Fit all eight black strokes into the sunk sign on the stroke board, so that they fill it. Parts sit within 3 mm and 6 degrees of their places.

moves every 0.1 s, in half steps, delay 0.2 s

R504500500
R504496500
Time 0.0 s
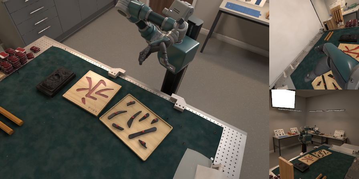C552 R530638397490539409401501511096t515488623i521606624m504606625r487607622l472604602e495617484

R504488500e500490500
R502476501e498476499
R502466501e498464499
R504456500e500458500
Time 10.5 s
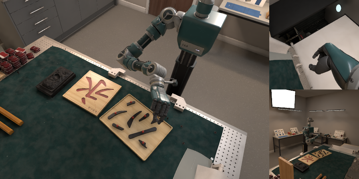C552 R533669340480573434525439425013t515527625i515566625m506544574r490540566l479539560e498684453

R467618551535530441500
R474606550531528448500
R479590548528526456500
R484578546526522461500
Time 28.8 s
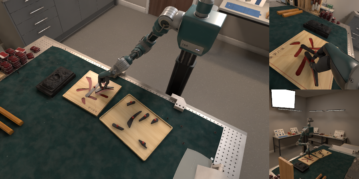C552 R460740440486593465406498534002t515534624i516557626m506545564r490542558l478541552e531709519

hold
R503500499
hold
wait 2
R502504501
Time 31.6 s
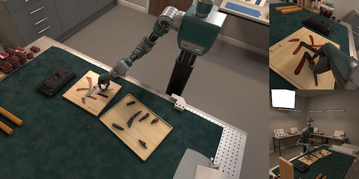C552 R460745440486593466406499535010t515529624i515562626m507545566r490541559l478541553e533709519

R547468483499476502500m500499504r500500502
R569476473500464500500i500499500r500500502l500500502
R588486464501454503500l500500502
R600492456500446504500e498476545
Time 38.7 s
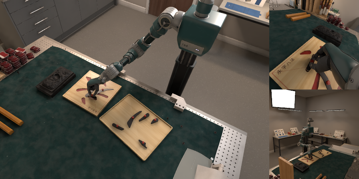C552 R444742424486593466404495527002t515533624i516556626m507544567r490542560l479540554e519708505

R502508501
R502506501
R504506502
R503504499
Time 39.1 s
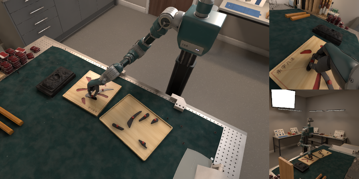C552 R444744424485593466404495527002t515533624i516556626m507544567r490542560l479540554e520708505

R502504501
R502502501
hold
hold
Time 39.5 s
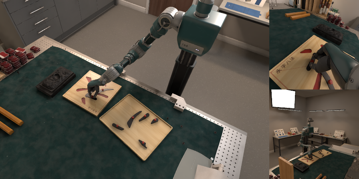C552 R444745424485593466404495527002t515533624i516556626m507544567r490542560l479540554e520709504

R502500501
R502502501t501505499i501495499m500500501
R503504499t500502500i500498500
Rt500499500i500501500m500500499
Rt500499500m500500499
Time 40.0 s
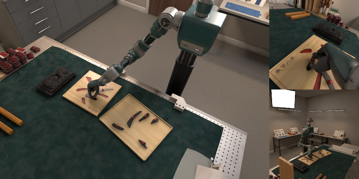C552 R444746424485593466404495527002t515533624i516556626m507544567r490542560l479540554e520709504

R504498502t500498500i500502500
R504496502t500497500i500502500
R502490501t500493500i499507499m500500501r500500501l500500501
R502480501t500493500i499509499m500499503r500500502l500500502
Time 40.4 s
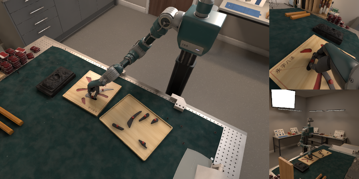C552 R444746424485593466404495527004t515532624i516559627m507544567r490542560l479540554e520709504

R504472500t500496500i499507499m500498504r500500503
R515466496500494500500t500501500m500499504l500500502
R528464486500486500500t500502500r500500502
R551468474499472502500m499500502r500500502l500500502e493490525
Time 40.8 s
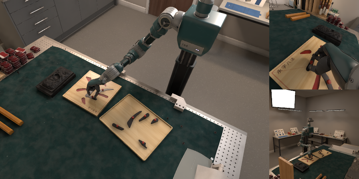C552 R445742424485593466404495527014t515525624i515567625m507542571r490541562l478540556e520709505

R574474460499460502500i500499500m499501502e494488534
R598484451499446502500e494486539
R611490442498438499500r500499501e491484535
R617496438498434499500l501499501e485482529
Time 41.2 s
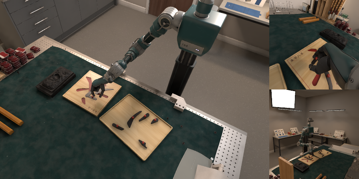C552 R454737419491593464401494510013t515527624i515567625m506543573r490541564l478540558e519707509

R617500438498434499500r500499501e479480519
R619504437498432499500
R618506436496434498500
R612508440496438498500
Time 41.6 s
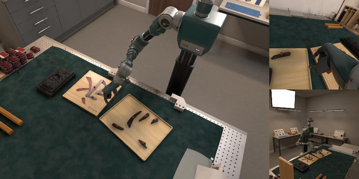C552 R480736405510592463408494461013t515527624i515567625m506543574r490540566l479539559e516704514

R601512444499442497500
R584516454499452497500
R564516465498464499500
R542512479498476499500
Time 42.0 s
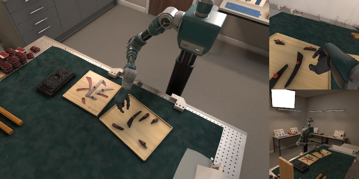C552 R503738393526592470433494426013t515527624i515567625m506543574r490540566l479539559e511701510

R523506488498486499500
R511502496
R505500498
hold
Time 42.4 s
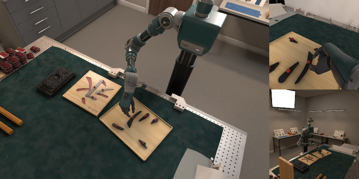C552 R510740389531591473445494417013t515527624i515567625m506543574r490540566l479539559e508701506

hold
R506512496
R511524494502500501500
R512528492
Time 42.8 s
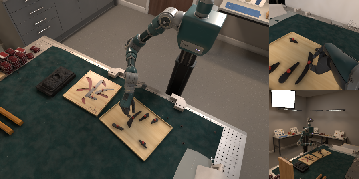C552 R510740389531591473445494417013t515527624i515567625m506543574r490540566l479539559e508701506

R510522493t500503500i500497500
R508516497t500505500i500495500
R507512499t500505500i500495500
Rt500505500i500495500m500500501
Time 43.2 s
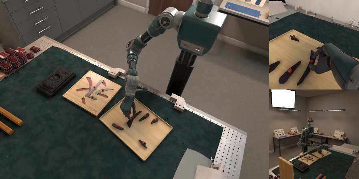C552 R512746388531592474445495417011t515529624i515565625m506543574r490540566l479539559e510703504

Rt500505500i501495500
Rt500505500i501495500
Rt500505500i500499500
Rt500503499i500496499
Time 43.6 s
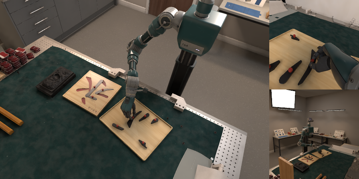C552 R513747388530592474445495417002t515535625i516560626m506543574r490540566l479539559e511704504

Rt500507497i501492497m500500497r500500498l500500498
Ri501491497r500500497
Rt500504498i501494498m500500497r500500497l501500497
Rt500504499i501496499m500500497r500500497
Rm500500497l500501498
R502494501m500500497r500501498
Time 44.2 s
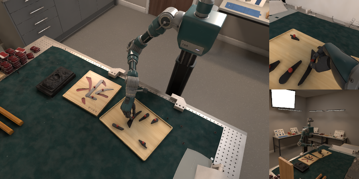C552 R513747388530592474445495417000t516535624i516558625m506543572r490540563l479539557e511704504

R502490501
R503480499
R503470499
R502464501
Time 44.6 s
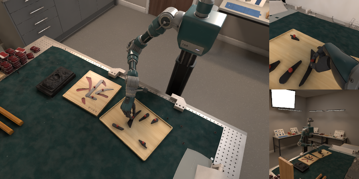C552 R513746388530592474445495417001t515535624i516558626m506544569r490541561l478540555e511703504

R502466501
R502472501
R503478499
R504486502
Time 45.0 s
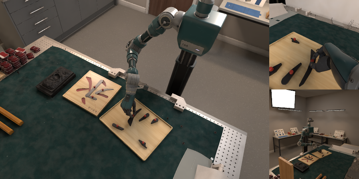C552 R513740388530592474445495417001t515535624i516558626m506544568r490541561l478540555e510702504

hold
hold
hold
R495496507500506500500
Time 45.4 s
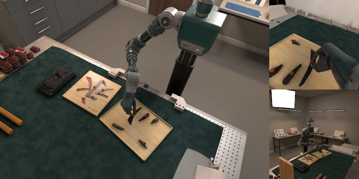C552 R513737388530592474445495417001t515535624i516558626m506544568r490541561l478540555e509702504

R486492516500514500500
R474490530499526502500
R460492541500538500500e523506536
R448494554500550500500
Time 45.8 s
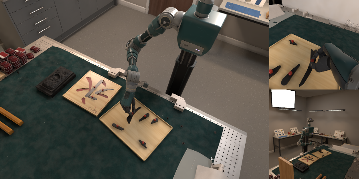C552 R510736390529592472440495421001t515535624i516558626m506544568r490541561l478540555e510702505

R438496562500558500500
R436498566500562500500t501505499
R434500567500564500500t501507498i500494498m500500499l500500499
R434500565502564501500r500501498
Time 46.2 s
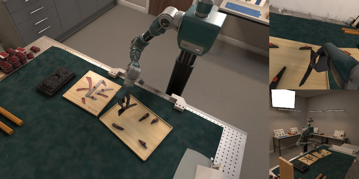C552 R498735401517591463415495447001t515535624i516558626m506544568r490541561l478540555e517705513

R433500564502564501500t502508498i501493498m500501498l500501498e546520499
R433500564502562501500m500501498r500501498e539518491
R432500566502564501500m500500498e536518483
R433500564502564501500t500507498r500500499l501500499e530520472
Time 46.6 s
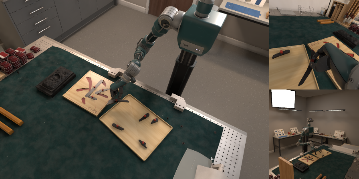C552 R483735414500592460401495489001t516536624i516558626m506544567r490542559l478541553e528709515

R433498562500564500500e522518466
R433500562500564500500e513516460
R431500562502564501500e505512454
R431500562502564501500e496510448
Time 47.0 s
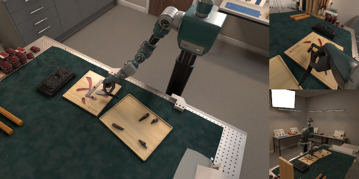C552 R469735427483592464406495533000t516536624i516559626m506544565r490542558l479541552e534713511

R431498562500564500500e487508444
R431498562500564500500e477504442
R431498562500564500500e469498441
R435500559502560501500e464492443
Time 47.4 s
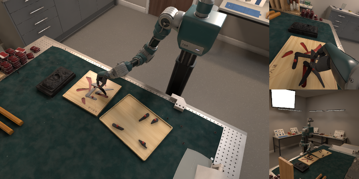C552 R455735438470592473425495566000t515536624i516559626m506544565r490542558l479541552e534715501

R442504553502554501500e462488448
R452508545500546500500
R463512534500536500500
R478518521500522500500t501506498
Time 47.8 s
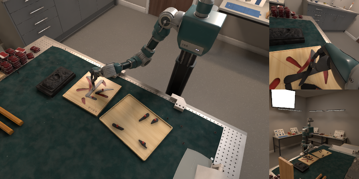C552 R441736451462592489459494591000t515536624i516559626m506544565r490542558l479541552e528714490

R488520512500512500500t501504499i500495499m500500501l500500501
R498518505r500500501
R501514503m500500502r500500502l500500502
R502508501
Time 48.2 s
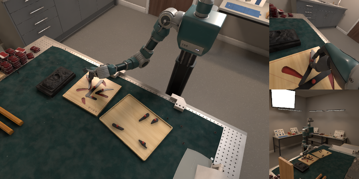C552 R435740456461592496477495597001t516535624i516559626m506544566r490542558l479541553e524712485

R503504499
R503500499
hold
hold
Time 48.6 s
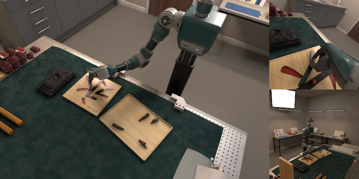C552 R435742456461592496477495597001t516535625i516558626m506544567r490542560l478541554e525712485

R504500502505496504500
R504502502508492506500
R504504502
R502502501
R502504501
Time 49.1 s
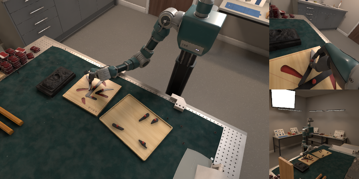C552 R435742456459591498474491596001t516535625i516558626m506544567r490542560l478541554e525713486

R502504501
R502506501
R504506502
R504504500
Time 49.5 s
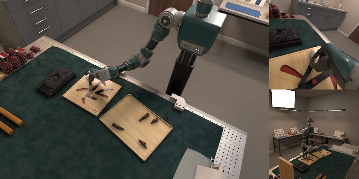C552 R435744456459591498474490596001t516535625i516558626m506544567r490542560l478541554e526713486

R504504502
R502502501
hold
hold
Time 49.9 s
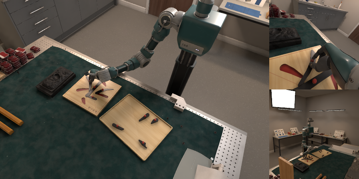C552 R435745456459591498473490596001t516535625i516558626m506544567r490542560l478541554e526713486

hold
R502502501
R502504501t500504499i500496499m500500501
R503504499t500501500i500499500m500500501
Rt500499500i500501500m500500499
Ri500501500m500500499
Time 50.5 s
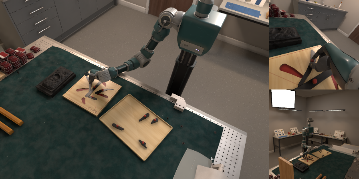C552 R435746456459591498474490596001t516535625i516558626m506544567r490542560l478541554e526713486

Rt500498500i500502500
R504496502t500497500i500502500
R504490502t500493500i499506499m500500501r500500501l500500501
R502480501t499492500i499506499m500500502r500499503l500500502
R504472500t499495500m500501503r500498503
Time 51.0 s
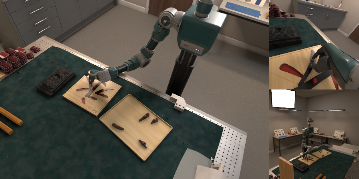C552 R435745456459591498473491596005t516533625i516561626m506544567r490542560l478541554e526713486

R513466495500496500500i500502500m500501503r500498503l500500502
R525464487501490498500m500500502r500500502e501502512
R547468473502480496500m500500502r500500502l500500501e512506518
R565472461502472495500t500501500m500500502r500500502l500500501e524508519
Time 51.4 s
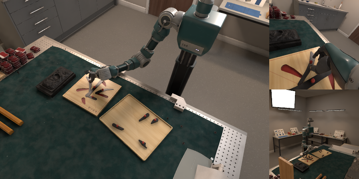C552 R437740455459591497472491595015t515526625i515567625m507545570r490540564l478541557e526713486

R586482448504464491500e537512521
R599488439504458491500l501498502e539512519
R606494433505456489500m500499501e539512519
R608498434505456489500l501499501e537508516
